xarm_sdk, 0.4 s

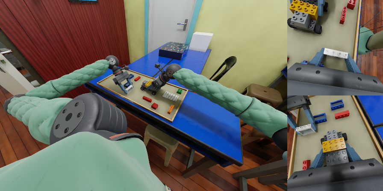R 471 507 794, -25 62 -74, 93 36 -1, 63. L 327 579 779, 21 -54 -82, -93 -37 0, 63. Camera 104 76 1218, 42 60 -68, 82 -58 0
right.set_servo_cartesian([471.4, 507.2, 794.5, -179.6, -42.2, 111.1])
right.set_gripper_position(488)
left.set_servo_cartesian([327.3, 578.5, 779.3, 179.7, -35.1, -68.3])
left.set_gripper_position(487)

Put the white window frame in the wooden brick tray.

right.set_servo_cartesian([471.3, 507.2, 794.3, -179.7, -42.2, 111.2])
right.set_gripper_position(412)
left.set_servo_cartesian([327.6, 578.6, 779.6, 179.6, -35.2, -68.3])
left.set_gripper_position(618)
